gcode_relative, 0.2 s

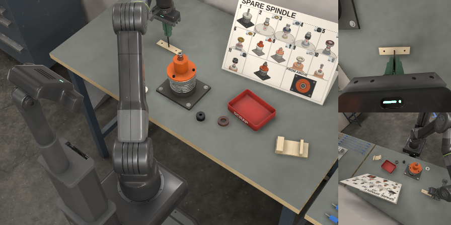R 620 328 85, 0 0 -100, -6 100 0, 4. Base. Camera -405 -671 1349, 43 45 -78, 64 -77 -9

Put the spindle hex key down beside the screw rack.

G91 G1 X-0.3 Y-0.5 Z-3.5 A0.0 B0.0 C0.0 S0.1
